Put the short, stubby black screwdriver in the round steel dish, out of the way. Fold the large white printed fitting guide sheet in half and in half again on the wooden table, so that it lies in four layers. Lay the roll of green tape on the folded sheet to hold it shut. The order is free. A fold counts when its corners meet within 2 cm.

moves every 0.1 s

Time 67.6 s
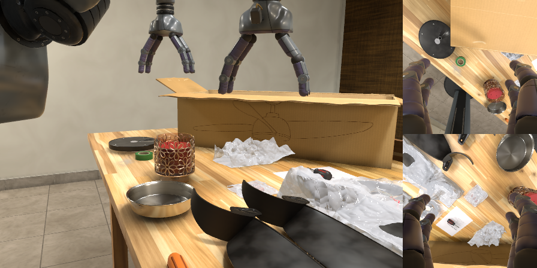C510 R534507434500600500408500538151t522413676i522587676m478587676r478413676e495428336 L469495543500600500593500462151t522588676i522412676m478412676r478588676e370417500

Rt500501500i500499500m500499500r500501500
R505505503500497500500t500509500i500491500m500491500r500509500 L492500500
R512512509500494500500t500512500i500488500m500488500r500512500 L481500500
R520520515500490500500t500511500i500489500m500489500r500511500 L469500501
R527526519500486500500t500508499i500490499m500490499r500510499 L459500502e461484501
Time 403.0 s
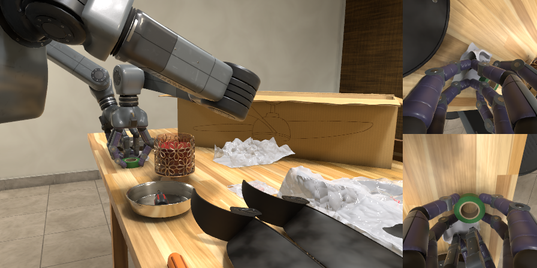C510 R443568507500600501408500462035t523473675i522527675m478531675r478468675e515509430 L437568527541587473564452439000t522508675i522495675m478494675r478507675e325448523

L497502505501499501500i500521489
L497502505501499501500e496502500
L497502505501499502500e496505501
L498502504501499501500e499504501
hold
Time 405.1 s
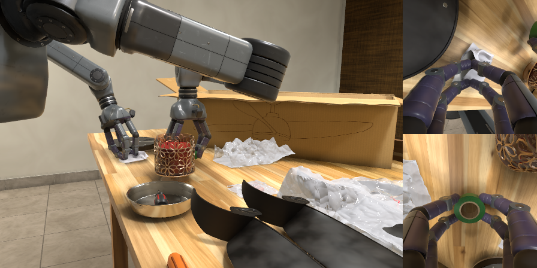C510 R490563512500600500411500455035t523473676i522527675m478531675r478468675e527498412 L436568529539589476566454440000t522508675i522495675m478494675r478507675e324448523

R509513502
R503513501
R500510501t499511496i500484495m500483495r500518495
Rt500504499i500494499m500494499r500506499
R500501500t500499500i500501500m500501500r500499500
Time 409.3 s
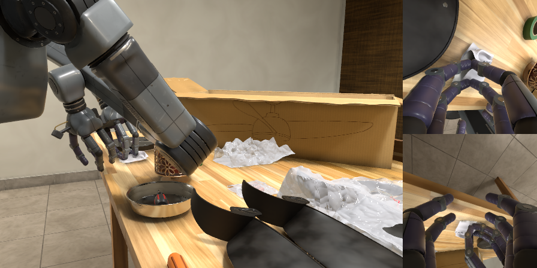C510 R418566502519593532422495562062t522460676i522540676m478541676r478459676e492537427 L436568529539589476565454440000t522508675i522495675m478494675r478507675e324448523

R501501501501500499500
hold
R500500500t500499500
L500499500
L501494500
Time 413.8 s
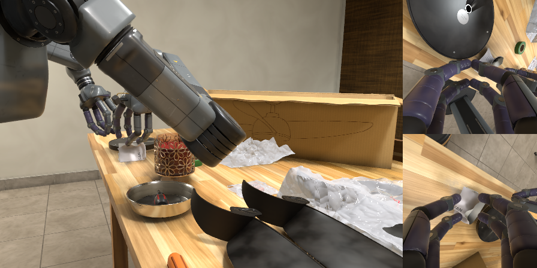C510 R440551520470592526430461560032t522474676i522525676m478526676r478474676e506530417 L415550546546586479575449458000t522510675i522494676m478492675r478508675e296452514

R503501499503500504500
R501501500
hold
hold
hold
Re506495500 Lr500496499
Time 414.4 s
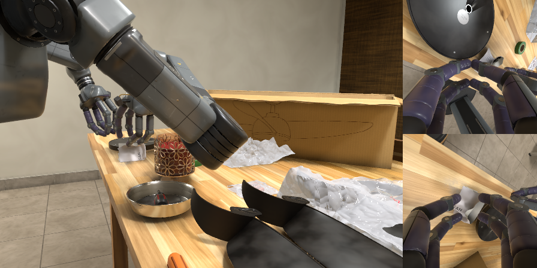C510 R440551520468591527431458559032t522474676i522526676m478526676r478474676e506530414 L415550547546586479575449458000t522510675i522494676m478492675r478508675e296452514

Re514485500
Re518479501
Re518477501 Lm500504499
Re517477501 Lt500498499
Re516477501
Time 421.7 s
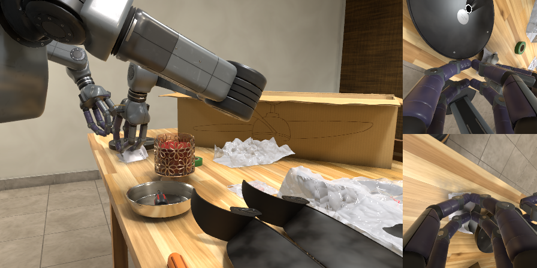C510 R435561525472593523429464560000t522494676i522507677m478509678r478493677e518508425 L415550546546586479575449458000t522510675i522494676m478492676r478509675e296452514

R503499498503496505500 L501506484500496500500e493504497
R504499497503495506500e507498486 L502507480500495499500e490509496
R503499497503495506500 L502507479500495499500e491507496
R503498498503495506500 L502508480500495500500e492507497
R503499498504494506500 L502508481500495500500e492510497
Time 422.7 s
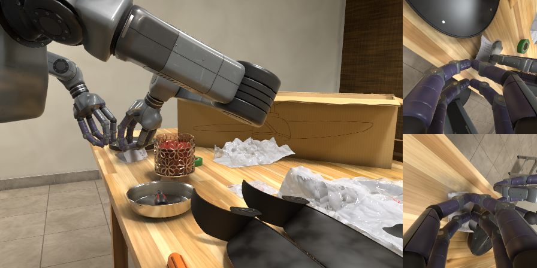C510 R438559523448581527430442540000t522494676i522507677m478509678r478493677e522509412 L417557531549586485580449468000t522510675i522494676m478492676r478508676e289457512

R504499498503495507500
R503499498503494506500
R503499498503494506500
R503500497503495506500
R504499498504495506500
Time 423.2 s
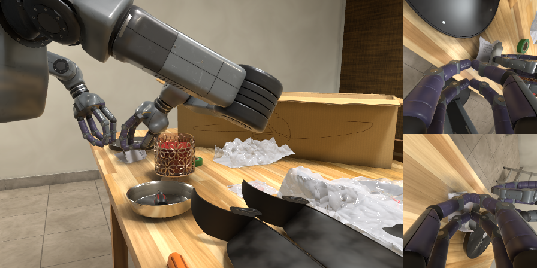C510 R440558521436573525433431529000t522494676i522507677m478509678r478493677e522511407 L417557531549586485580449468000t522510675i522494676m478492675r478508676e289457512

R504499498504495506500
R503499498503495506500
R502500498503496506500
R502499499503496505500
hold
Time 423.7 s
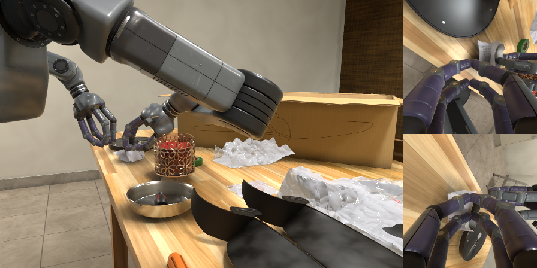C510 R441558520427565523438424520000t522494676i522507677m478509678r478493677e521513404 L417557531549586485580449468000t522510675i522494676m478492675r478508676e289457512

hold
hold
R500500500
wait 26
Lt500497499
hold
hold
hold
hold
hold
hold
Lt500498499
hold
hold
hold
hold
hold
hold
hold
hold
hold
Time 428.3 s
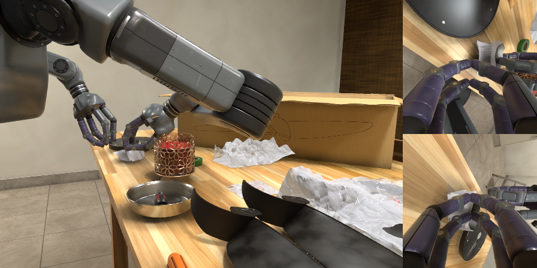C510 R441558520427565523438424520000t522494676i522507677m478509678r478493677e521513404 L417557531549586485580449468000t522510675i522494676m478492675r478508676e289457512

R500501500500499501500 L511503497500499500500
R501502500 L521506494
R502503500500499502500 L525508494500499500500
R502504499501498502500 L524508494
R501503499501498502500 L519508495e519498509
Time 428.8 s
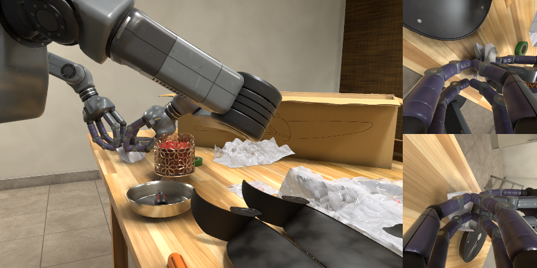C510 R442559520425563522440422518000t522494676i522507677m478509678r478493677e520515404 L427560529549586486581449469000t522510675i522494676m478492675r478508676e299456517

R501502500 L513509495t500497499i500504499e516499507
R500501500 L507510498t500492497i500511495m500511496r500490495e508501504
L502513500t500486494i500519490m500518491r500482491e506504503
L499512500t500485493i500521489m500520490r500480490
R500500500 L499510500
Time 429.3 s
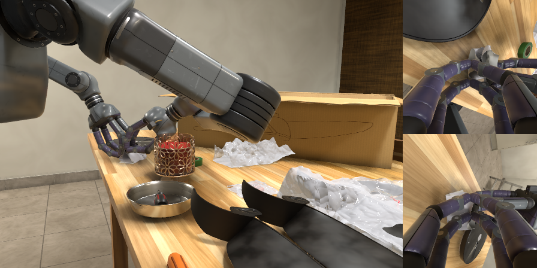C510 R442559520425562522440421517000t522494676i522507677m478509678r478493677e520515404 L431566527549586486580449470000t522508675i522495675m478493675r478507675e304457520

L499509500
L500507499
L501504499t500485493i500522489m500520490r500480490
hold
hold
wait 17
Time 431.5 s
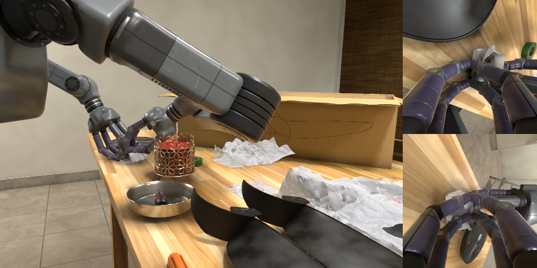C510 R442559520425562522440422517000t522494676i522507677m478509678r478493677e520515404 L431568527549586486580449470000t522508675i522494675m478494675r478507675e305458520

L496499501
L490496503
L484493505e480503492
L482491506e475509490
L485485505
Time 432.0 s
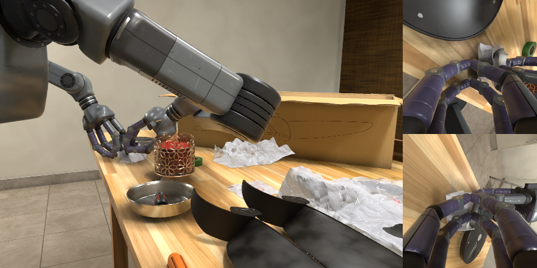C510 R442559520424562522441421517000t522494676i522507677m478509678r478493677e520515404 L425566529549586486580449470000t522508675i522495675m478493675r478507675e297461517

L491478503
L498476501
L500481499
L501489500i500521489
hold
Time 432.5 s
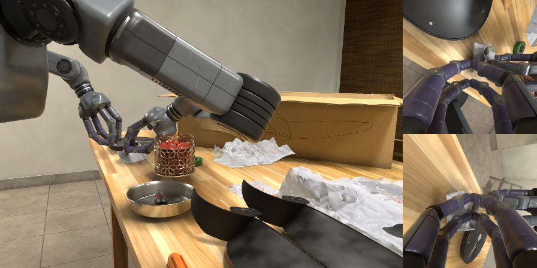C510 R442559520424562522441421517000t522494676i522507677m478509678r478493677e520515404 L422555530549586486580449469000t522508675i522495675m478493675r478507675e292459514

L500500500t500488495i500517492m500516493r500484493
Lt500495498i500508496m500506497r500494497
Lt500498499i500503498m500502499r500498499
Lt500499499m500502499r500499499
Lm500502499
Li500503499
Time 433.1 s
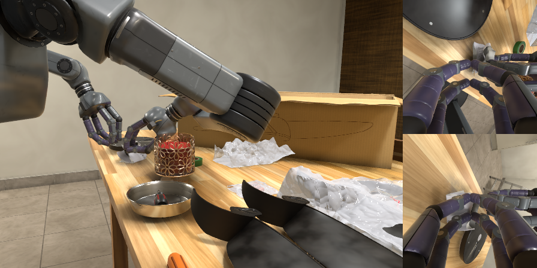C510 R442559520424562522441421517000t522494676i522507677m478509678r478493677e520515404 L422556530549586486580449469000t522509675i522493676m478492675r478509675e292459514

Li500503499
hold
Lr500497499
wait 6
Lm500503499
hold
hold
hold
L491496501501501503500
L483493503502503505500
L482492503502503505500
L485494503502502505500e496493496
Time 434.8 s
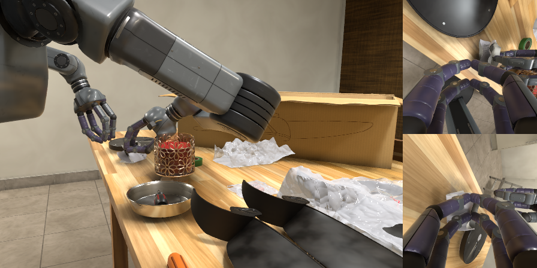C510 R442559520424562522441421517000t522494676i522507677m478509678r478493677e520515404 L416553531543589487582455466000t522509675i522493676m478492675r478509675e289458512

L491497502501502503500
hold
hold
Lr500496499
Lt500499499i500501499r500497499
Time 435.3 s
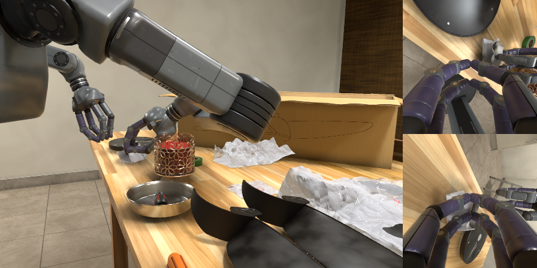C510 R442559520424562522441421517000t522494676i522507677m478509678r478493677e520515404 L414553531542590486583456464000t522510675i522493676m478492675r478508675e289456511

Lt500494499i500503500m500501500r500499500
Lt500480498i500501502m500495505r500505505
Lt500461492i500498507m500493509r500507509
Lt500451483i500496509m500492510r500507510
Lt500457480i500501505m500501506r500498506
Lt500471482i500508501m500505502
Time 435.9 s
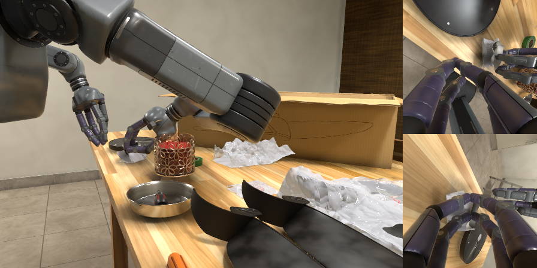C510 R442559520424562522441421517000t522494676i522507677m478509678r478493677e520515404 L414553531542590486583456464000t522477673i522466688m478483686r478517686e289456511

Lt500484488i500513500
Lt499489490i500518498m500504498r500497498
Lt493501496i500526488m500507489r500492489
Lt486513500i500526468m500505469r500493469
Lt482524502i500520449m500497451r500502451
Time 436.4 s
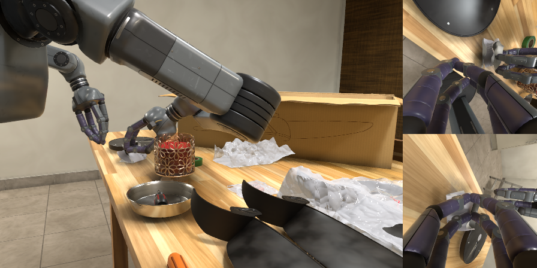C510 R442559520424562522441421517000t522494676i522507677m478509678r478493677e520515404 L414553531542590486583456464000t516480672i522471682m478492676r478507677e289456511

Lt485517500i500512453m500495457r500504456
Lt493515502i500501470m500497474r500507471
Lt496507501i500493492m500496489
Lt498504501i500498496r500503496
Lt499500500i500501495
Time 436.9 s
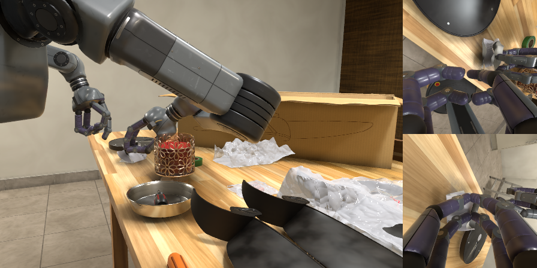C510 R442559520424562522441421517000t522494676i522507677m478509678r478493677e520515404 L414553531542590486583456464002t500503674i522482635m478488631r478513631e289456511

Lt500499501m500499499
Li500502497
Lt499503503
Lt500499500
Li500501500
hold
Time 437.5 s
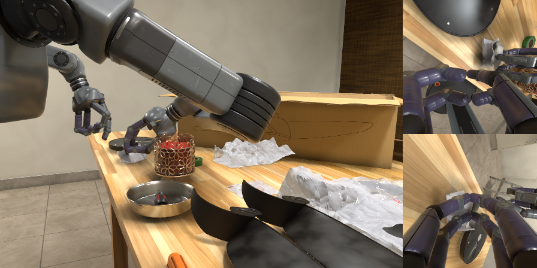C510 R442559520424562522441421517000t522494676i522507677m478509678r478493677e520515404 L414553531542590486583456464000t500501675i522485631m478487630r478513630e289456511

Lt500499500
Lt500499501i500502499
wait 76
Lt502507503i500498507m500498507r500502507
Lt507525508i500484530m500484529r500516529
Lt513559507i500454545m500454544r500546544
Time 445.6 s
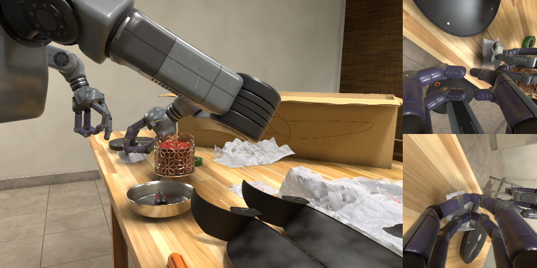C510 R442559520424562522441421517000t522494676i522507677m478509678r478493677e520515404 L414553531542590486583456464017t504515682i522480649m478479649r478521649e289456511

Lt517572500i500434537m500434537r500566537
Lt513554495
Lr500528502
Lt505515494i500486498m500487498r500513498
Lt503509496
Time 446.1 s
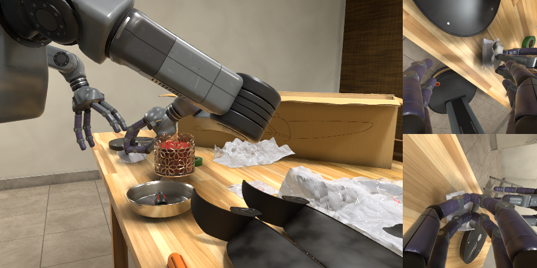C510 R442559520424562522441421517000t522494676i522507677m478509678r478493677e520515404 L414553531542590486583456464149t521584678i522416677m478416677r478584677e289456511

hold
hold
hold
hold
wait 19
L499498499502503502500t500491500i500508500m500508500r500493500
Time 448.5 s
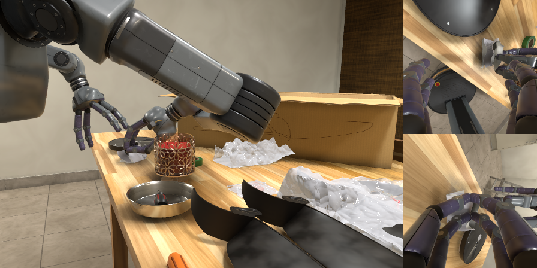C510 R442559520424562522441421517000t522494676i522507677m478509678r478493677e520515404 L414553531541590487583457464151t522587676i522413676m478413676r478587676e289456511

L499496497505507505500t500487500i500512500m500512500r500488500
L499495495507511507500t500488500i500512500m500512500r500489500
L498495494507513508500t500492500i500511500m500511500r500489500
L498494493508514508500t500495500i500511500m500511500r500489500
L497494493508514508500t500496500i500511500m500511500r500489500
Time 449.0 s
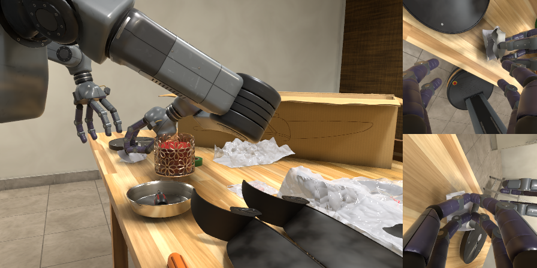C510 R442559520424562522441421517000t522494676i522507677m478509678r478493677e520515404 L413550529526596492576474440120t522571676i522432676m478432676r478569676e294452513

L497494493508514509500t500495500i500511500m500511500r500489500e516487505
L498494493508515509500t500493500i500511500m500511500r500489500e516483504
L498494493509515509500t500492500i500511500m500512500r500489500e517486504
L497495492508514509500t500491500i500511500m500512500r500489500e515487503
L497494493508514509500t500491500i500512500m500512500r500489500
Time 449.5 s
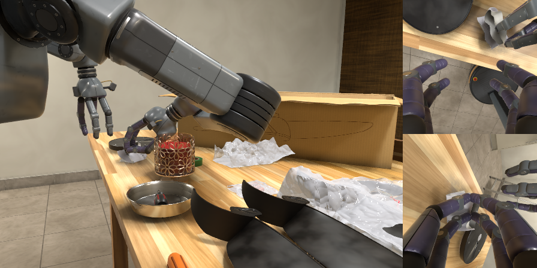C510 R442559520424562522441421517000t522494676i522507677m478509678r478493677e520515404 L410547525508600503559497419093t522560676i522448676m478449676r478552676e302445515

L497495493508514509500t500491500i500512500m500512500r500489500
L498495493508514508500t500491500i500512500m500512500r500488500
L498495492509514508500t500491500i500512500m500512500r500488500
L498496493510514507500t500489500i500512500m500512500r500488500
L499498495511514505500t500488500i500512500m500512500r500487500
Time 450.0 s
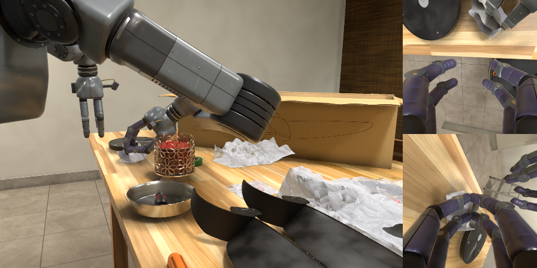C510 R442559520424562522441421517000t522494676i522507677m478509678r478493677e520515404 L409544522497598520533520408060t522545676i522466676m478467676r478535676e310439516

L500500496512514503500t500488500i500513500m500513500r500487500
L500502497512513501500t500488500i500513500m500513500r500487500
L500502498508509500500t500488500i500511500m500507500r500488500
L501501499504504500500t500487500i500506500m500506500r500494500
L501501500503503500500t500487500i500504500r500496500e499504502
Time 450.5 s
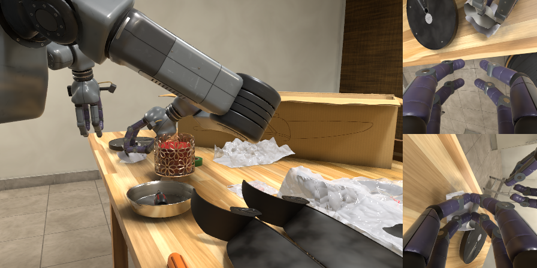C510 R442559520424562522441421517000t522494676i522507677m478509678r478493677e520515404 L409545521499594535517535408025t522525676i522481676m478480676r478519676e313437517

L500502500503503499500t500498500i500505499m500505499r500495499
L500501500503503499500t500495498i500511496m500511496r500489496e496507502
L501501499503503499500t500498499i500502499m500503499r500497499e496511503
L503502497503504499500t500492498i500506498m500507498r500494498e492529507
L503502498503504499500t500490497i500509496m500509496r500491496e486548509
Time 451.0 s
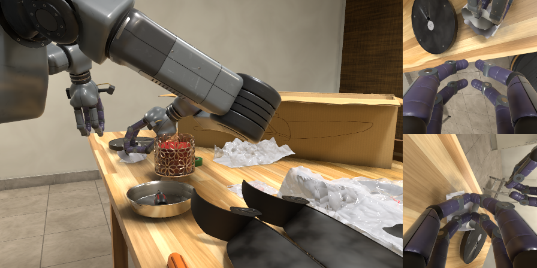C510 R442559520424562522441421517000t522494676i522507677m478509678r478493677e520515404 L410545521503591540511540409009t522517675i522489674m478489674r478511674e310445519

L500501501503502500500t500501501i500497501m500497501r500503501e483555508
L501501500503502500500t500503502i500492503m500492503r500508503e487553505
L504501497502503499500r500509503e490550502
L504501498502503499500e493549498
L500500501503501499500e492547495
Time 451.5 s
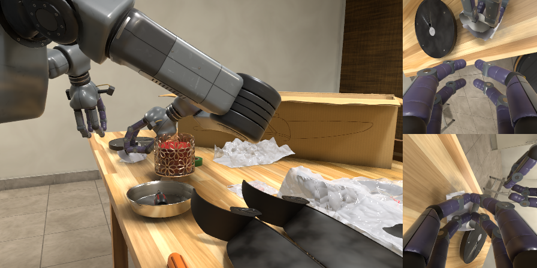C510 R442559520424562522441421517000t522494676i522507677m478509678r478493677e520515404 L412546520506590544507543410016t522518676i522483676m478483676r478517676e304473520

L495501504503500500500i500499500e490547491
L495501503e493540490
L499501501502501500500e497531492
L502501500503502500500e499528493
L501501500503502500500e499526492
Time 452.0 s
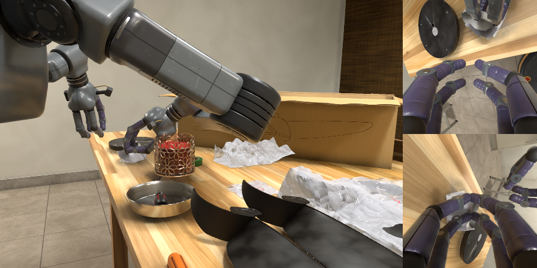C510 R442559520424562522441421517000t522494676i522507677m478509678r478493677e520515404 L411546522507588547505547412016t522518676i522482676m478483676r478518676e301493516

L499501500e498524491
L499501500502501499500e498521491
L500501500503502499500e499520491
Le500519491
L501500500502501500500e500518492
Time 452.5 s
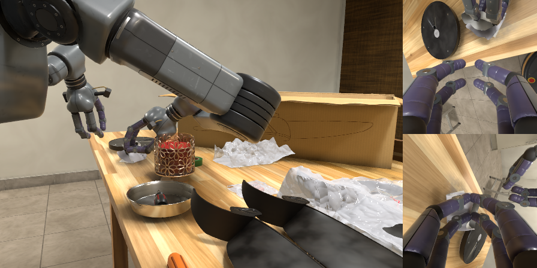C510 R442559520424562522441421517000t522494676i522507677m478509678r478493677e520515404 L411546522509587549503549413016t522518676i522482676m478483676r478518676e300505511

L499501500502501500500e500517491
R500498500 L500502499503503500500e499524486
R500494500 L501502499505505499500e498533478
R500492500 L500503500507506499500e497536472
R500491500500499500500 L500503500507506499500e496531472
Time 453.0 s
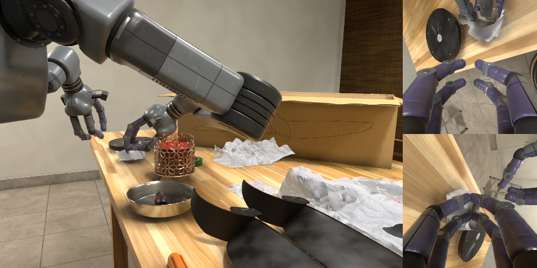C510 R442557520424562521440421517000t522494676i522507677m478509678r478493677e520514404 L411547522514582555497556417016t522518676i522482676m478483676r478518676e299520501

R500490500 L501503500508506499500e494528471
R499489500 L501503500510508499500e491527466
R500487499 L501504499511510499500e486523463
R500484499 L501504499513511498500e480514465
R500482500 L501505500514512497500e474503469
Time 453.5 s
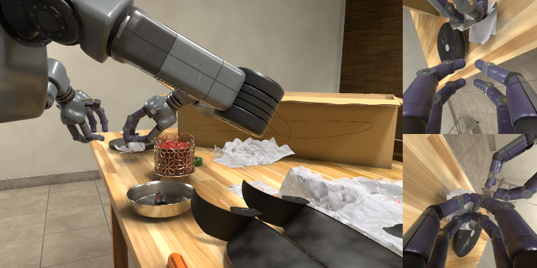C510 R442549520424562521440422517000t522494676i522507677m478509678r478493677e522512404 L412549522527570566485571431016t522518676i522482676m478483676r478518676e293532483

R499483501 L501506500514513497500e470490479
R499484500 L502506500514513498500e469480491
R500489500 L502506500514512498500
L502505500513512497500
L501504500510510498500
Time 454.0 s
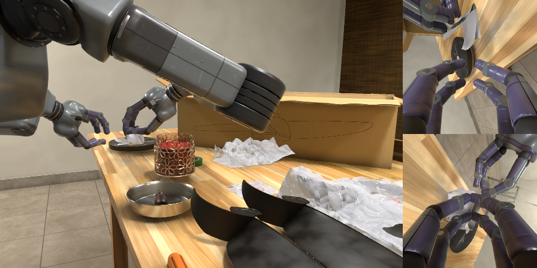C510 R442544520424562521440422517000t522494676i522507677m478509678r478493677e522510405 L413551523545551573475586456016t522518676i522482676m478483676r478518676e278524476

L500504500507507499500
L500503500504504499500
L500501500501502499500
hold
hold
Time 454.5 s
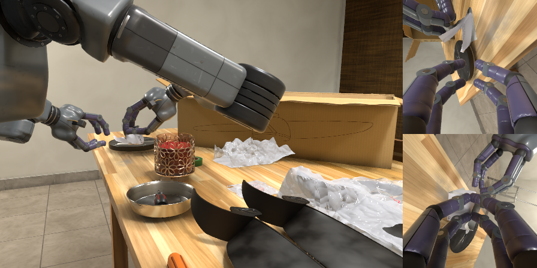C510 R442544520424562521440421517000t522494676i522507677m478509678r478493677e522510405 L414552522550547573473588461016t522518676i522482676m478483676r478518676e274520476

hold
hold
hold
hold
hold
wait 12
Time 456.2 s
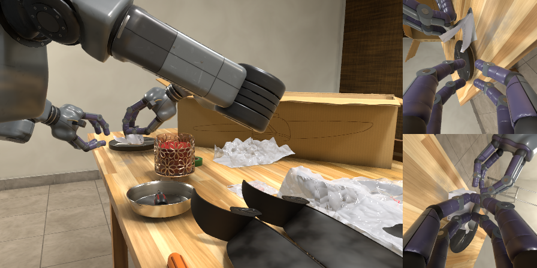C510 R442544520424562521440421517000t522494676i522507677m478509678r478493677e522510405 L414552523550547573474588461016t522518676i522482676m478483676r478518676e274520476

L501508500503500498500
L502516500505500497500
L504518500505500496500
L505516499505500496500
L508510497
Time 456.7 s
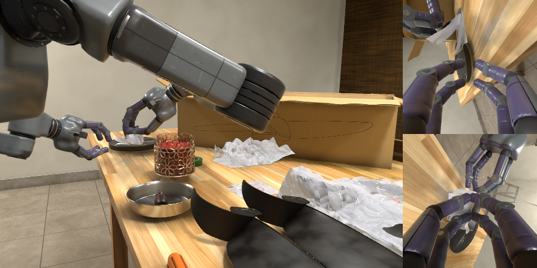C510 R442544520424562521440421517000t522494676i522507677m478509678r478493677e522510405 L415558523552538577479592468016t522518676i522482676m478483676r478518676e275523473

L510504496
L511500496
L510498497
L508496497
L506495498
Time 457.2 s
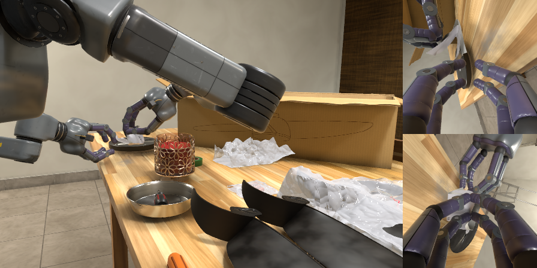C510 R442544520424562521440421517000t522494676i522507677m478509678r478493677e522510405 L421558521552538577479593469016t522518676i522482676m478483676r478518676e280529472

L504497499
hold
hold
L499500500501500500500
hold
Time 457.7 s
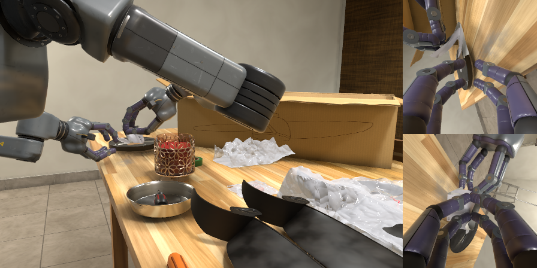C510 R442544520424562521440421517000t522494676i522507677m478509678r478493677e522510405 L422558521552538577479593469016t522518676i522482676m478483676r478518676e281530472

hold
hold
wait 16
R500498500 L501498499497498495500e501500501
R500496500 L502498498493496490500
R500495500 L502498497492495489500
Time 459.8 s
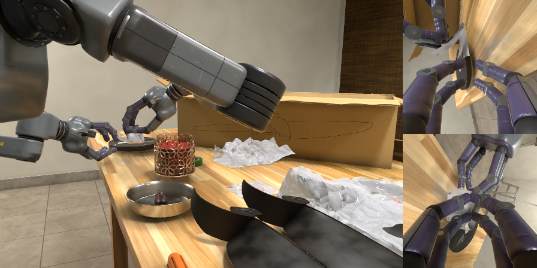C510 R442543520424562521440421517000t522494676i522507677m478509678r478493677e522510405 L422557520552537576489592462016t522518676i522482676m478483676r478518676e281530472

R500495500 L502497497493494489500
R500495500 L503497497493494489500
R500495500 L503498497492495489500
R500495500 L503497497492495490500
R500495500 L504497497493495490500
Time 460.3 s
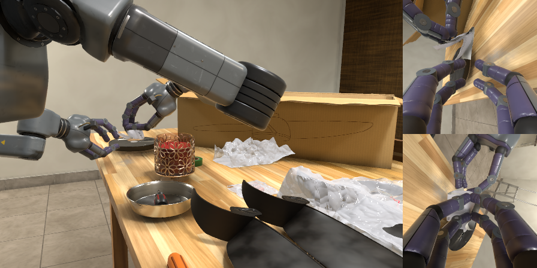C510 R442540520424562521440421517000t522494676i522507677m478509678r478493677e523509405 L424555518552538577512585449016t522518676i522482676m478483676r478518676e283533468

R500495500 L505497497493495489500e505507495
R500495500 L504497497493495489500e505506495
R500495500 L504496497493494489500e506507493
R500495500 L505496497493495490500
L503498498496497494500
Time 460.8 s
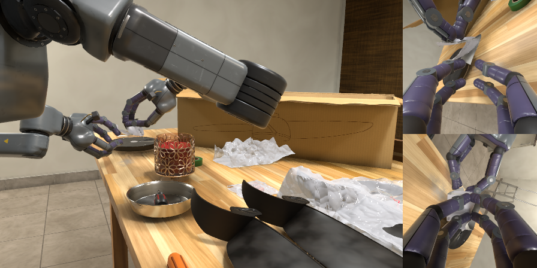C510 R442537520424562521440421517000t522494676i522507677m478509678r478493677e523509406 L426554517552537577534574441016t522518676i522482676m478483676r478518676e286537464

R500499500
hold
hold
hold
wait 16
L502500498498499497500
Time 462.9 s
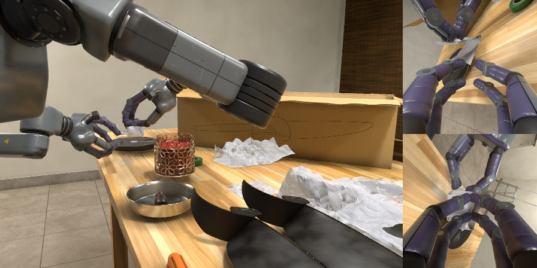C510 R442537520424562521440421517000t522494676i522507677m478509678r478493677e523509406 L426554517552537577535573441016t522518676i522482676m478483676r478518676e286538464

L505501497496497494500
L505501497495497493500
L505500498495497493500
L504500498495496493500
L504500497496497494500
